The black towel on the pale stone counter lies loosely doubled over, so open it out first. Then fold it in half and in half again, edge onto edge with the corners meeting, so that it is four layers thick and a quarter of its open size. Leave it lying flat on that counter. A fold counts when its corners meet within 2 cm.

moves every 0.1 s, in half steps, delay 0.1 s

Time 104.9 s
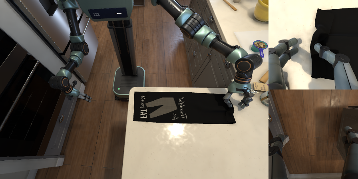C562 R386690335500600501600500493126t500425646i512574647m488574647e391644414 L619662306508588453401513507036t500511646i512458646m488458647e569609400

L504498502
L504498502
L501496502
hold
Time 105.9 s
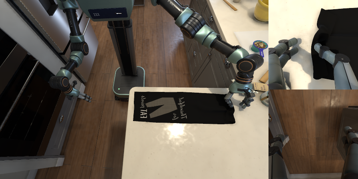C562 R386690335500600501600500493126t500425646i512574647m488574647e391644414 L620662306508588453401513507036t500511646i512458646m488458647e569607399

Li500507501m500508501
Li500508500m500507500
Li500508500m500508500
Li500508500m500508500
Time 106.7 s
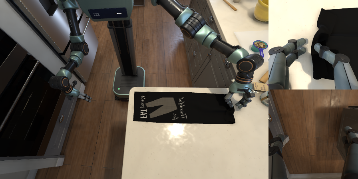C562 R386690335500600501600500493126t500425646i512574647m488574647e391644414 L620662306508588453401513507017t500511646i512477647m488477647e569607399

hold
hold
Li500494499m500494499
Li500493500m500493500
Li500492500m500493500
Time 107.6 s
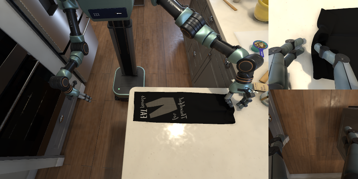C562 R386690335500600501600500493126t500425646i512574647m488574647e391644414 L620662306508588453401513507024t500511646i512469647m488471647e569607399

Li500492500m500492500
Lm500493500
Lm500495499
hold
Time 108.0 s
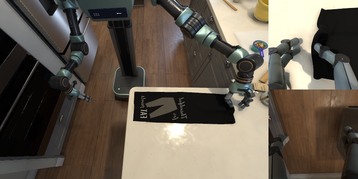C562 R386690335500600501600500493126t500425646i512574647m488574647e391644414 L620662306508588453401513507031t500511646i512461647m488463647e569607399

hold
L499496503499500498500m500499500
L502496503498500497500
L505496504499500494500
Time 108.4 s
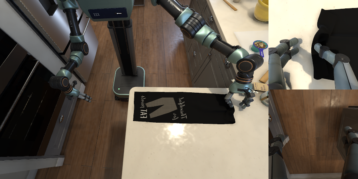C562 R386690335500600501600500493126t500425646i512574647m488574647e391644414 L620662305508588452401513507034t500511646i512459647m488459646e569607399

L506496503498500492500
L508496502495500491500
L510498501494500490500
L510498501496502489500
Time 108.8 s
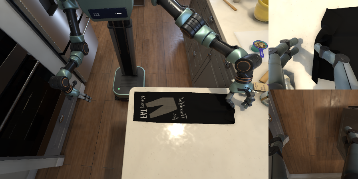C562 R386690335500600501600500493126t500425646i512574647m488574647e391644414 L623662306514586450402519507034t500511646i512459647m488459647e570609401

L512496500496502489500
L512496500496500489500
L510496501497500490500
L511496503495502491500
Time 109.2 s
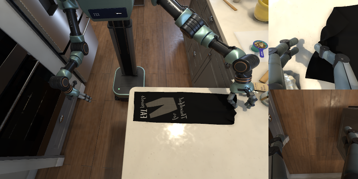C562 R386690335500600501600500493126t500425646i512574647m488574647e391644414 L626662305520583448404528507034t500511646i512459647m488459647e570611402

L513498502495502491500
L513498502497500490500
L511498503497500490500
L506498503496500493500
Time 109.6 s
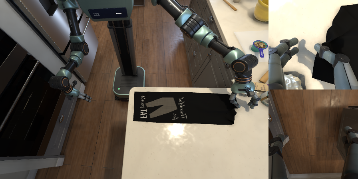C562 R386690335500600501600500493126t500425646i512574647m488574647e391644414 L629662305525580446406533507034t500511646i512459647m488459647e571611404

L506496503497500495500
hold
L499496503499500498500
hold
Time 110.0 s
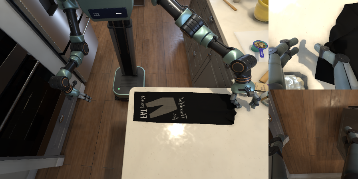C562 R386690335500600501600500493126t500425646i512574647m488574647e391644414 L631662305528578444407537506034t500511646i512459647m488459647e571612405

hold
L495492503
L491486505498502501500
L491482508
L489482509498500501500
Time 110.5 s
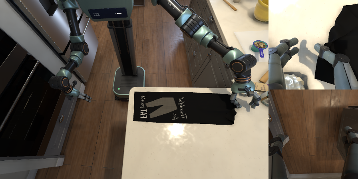C562 R386690335500600501600500493126t500425646i512574647m488574647e391644414 L630661305527578443407537506034t500511646i512459647m488459647e571612406

L484484509498500501500
L483488507498502501500
L481494506497502502500
L478498506495502503500
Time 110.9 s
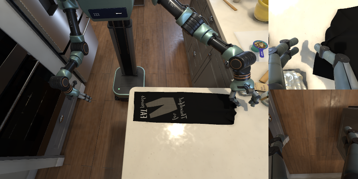C562 R386690335500600501600500493126t500425646i512574647m488574647e391644414 L627659306527577442407537507034t500511646i512459647m488459647e574613410

L478500506495502503500
L478502506495502503500
L480506505
L483506503496502500500
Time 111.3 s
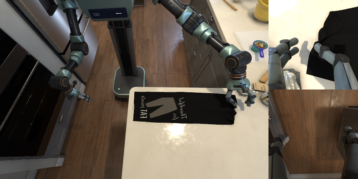C562 R386690335500600501600500493126t500425646i512574647m488574647e391644414 L623659307524576439407535507034t500511646i512459647m488459647e575615415

L487508498494502501500
L493510495492502502500
L496508489493504500500
L497502486494504497500
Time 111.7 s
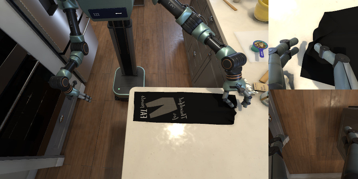C562 R386690335500600501600500493126t500425646i512574647m488574647e391644414 L620662306523573436406534506034t500511646i512459647m488459647e575616416

L495498482493502500500
L495498482493502500500
L496498481495502499500
L496496481494502497500
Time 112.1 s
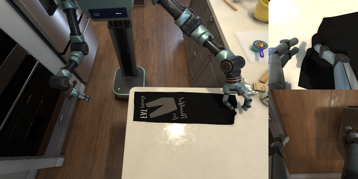C562 R386690335500600501600500493126t500425646i512574647m488574647e391644414 L620663301522570432407535507034t500511646i512459647m488459647e573617414

L498494480494502497500
L499496482494502497500
L499496482494502497500
L501496481494502497500
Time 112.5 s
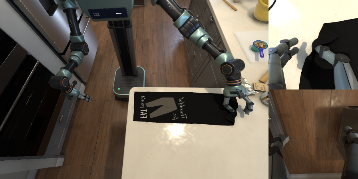C562 R386690335500600501600500493126t500425646i512574647m488574647e391644414 L620663297522566428408537507034t500511646i512459647m488459647e570618409

L503496482494502497500
L504498486494502497500
L506496487494502497500
L509494488494502497500
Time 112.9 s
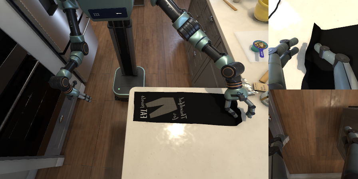C562 R386690335500600501600500493126t500425646i512574647m488574647e391644414 L621663292522562425408540506034t500511646i512459647m488459647e568617405

L510494490494504497500
L511496491494502497500
L508496493495500499500
L504496495496502498500
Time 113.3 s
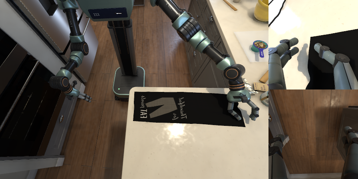C562 R386690335500600501600500493126t500425646i512574647m488574647e391644414 L624662289522558422409542506034t500511646i512459647m488459647e566613399

hold
L499494503500500500500
hold
hold
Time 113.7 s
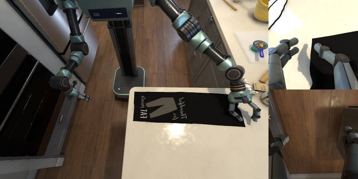C562 R386690335500600501600500493126t500425646i512574647m488574647e391644414 L625662288521557421410543506034t500511646i512459647m488459647e565611397

hold
hold
R498496501 L496494505
R498486501e501486497 L496484505e499488498
R499472503e501470497 L498470504e497470495
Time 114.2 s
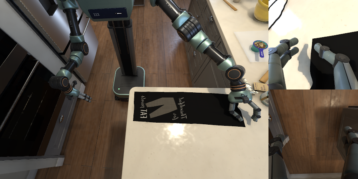C562 R386689335500600501600500493126t500425646i512574647m488574647e391644414 L625662288521557421410543507034t500511646i512459647m488459647e565611397

R498458504e501460497 L498454504e498460497
R498450504e500458496 L496448505e501462502
R499450503e500458496 L496448505e502462503
R498458501e500458496 L498454504e499460498
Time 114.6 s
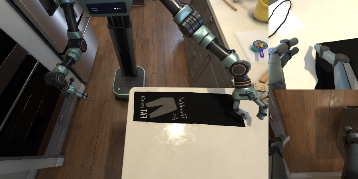C562 R386680335500600500600500493126t500425646i512574647m488574647e391637414 L625652288521557421410543506034t500511646i512459647m488459647e566604397

R498460501e500458496 L498458504e498460497
R498460501e501458497 L497456502e498460497
R499460503e501458497 L498456504e498460497
R499460503e501458497 L496456505e498460497
